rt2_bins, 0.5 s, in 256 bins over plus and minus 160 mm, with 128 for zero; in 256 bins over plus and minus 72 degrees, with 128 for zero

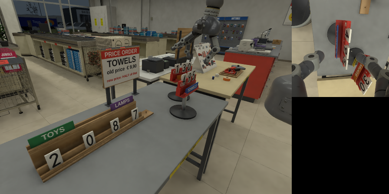R 554 1 1160, 13 7 -99, 90 41 14, 70, tips 0 -48 176, 30 125 157, 0 45 178, -30 124 157. Base. Camera -7 539 1289, 82 -39 -43, -42 -91 2

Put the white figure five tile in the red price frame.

1 128 128 128 128 128 128 137 128 128 128 128 128 128 128 128 128 128 128 128 128 128 128
